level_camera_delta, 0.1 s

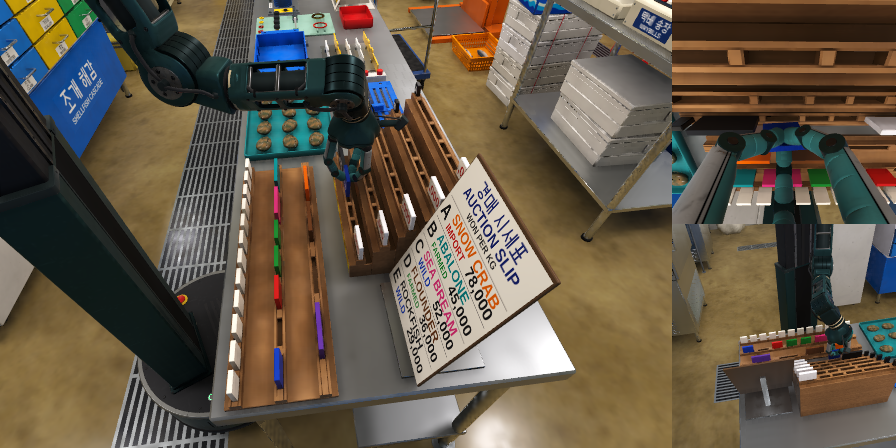R 17 500 581, -6 100 -2, -39 -4 -92, 3, tips 0 -7 150, 6 3 151, -13 8 152. Base. Camera 1411, -2 75 66, 100 3 0

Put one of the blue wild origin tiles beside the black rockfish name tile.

R502504501502499498504t500512493i481489485m524486484 B500500500
